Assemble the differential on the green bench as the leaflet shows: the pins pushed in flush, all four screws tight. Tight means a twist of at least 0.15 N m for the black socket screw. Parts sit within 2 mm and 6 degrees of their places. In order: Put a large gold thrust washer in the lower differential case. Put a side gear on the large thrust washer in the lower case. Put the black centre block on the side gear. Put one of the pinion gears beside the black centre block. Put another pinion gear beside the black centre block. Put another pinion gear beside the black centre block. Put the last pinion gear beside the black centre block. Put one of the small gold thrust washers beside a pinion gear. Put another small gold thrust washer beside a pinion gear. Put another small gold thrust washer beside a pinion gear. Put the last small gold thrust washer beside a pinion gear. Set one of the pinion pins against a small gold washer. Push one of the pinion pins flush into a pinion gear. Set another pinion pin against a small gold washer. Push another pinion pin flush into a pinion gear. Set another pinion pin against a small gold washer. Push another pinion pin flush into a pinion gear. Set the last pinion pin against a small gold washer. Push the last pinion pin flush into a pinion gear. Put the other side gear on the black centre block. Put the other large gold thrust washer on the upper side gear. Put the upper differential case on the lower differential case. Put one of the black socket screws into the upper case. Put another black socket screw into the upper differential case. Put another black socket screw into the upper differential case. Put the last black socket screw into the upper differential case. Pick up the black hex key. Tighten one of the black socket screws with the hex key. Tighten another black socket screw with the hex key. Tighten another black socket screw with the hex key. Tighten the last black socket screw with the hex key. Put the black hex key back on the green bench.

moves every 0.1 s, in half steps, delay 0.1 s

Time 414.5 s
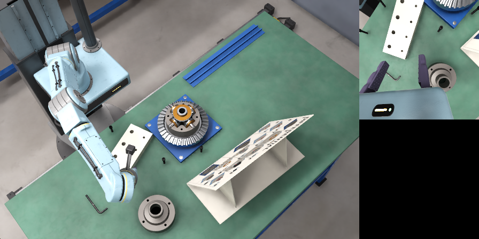C560 R445823384503581558599491507069e398779421

R513504483484474499500
R513504483484474499503
R513502485484474499503
R513504485484472499500
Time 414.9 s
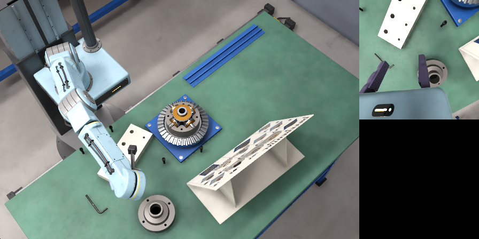C560 R448824380493588547596492528072e405782423

R513504483484472499495
R513504483484474499500
R513504483484474499494
R515502487486474497500
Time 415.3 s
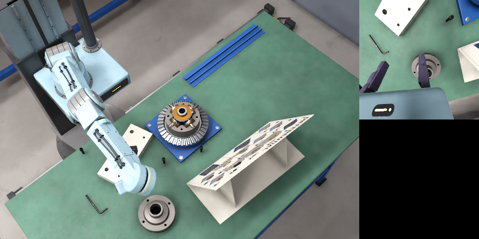C560 R450825377486592536589495546067e409784424

R515504489486474495500
R513508487488472495500
R513510485490472493500
R515514485493472491500
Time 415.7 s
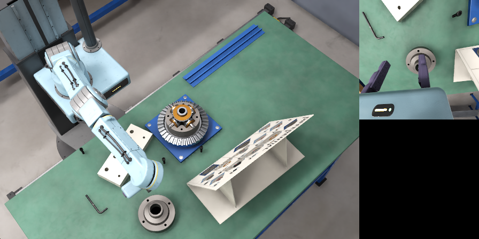C560 R454826373483596522575499566066e412783426

R513514487493472489500
R513514487493472489500
R515514487493472489500
R515514487493472489500
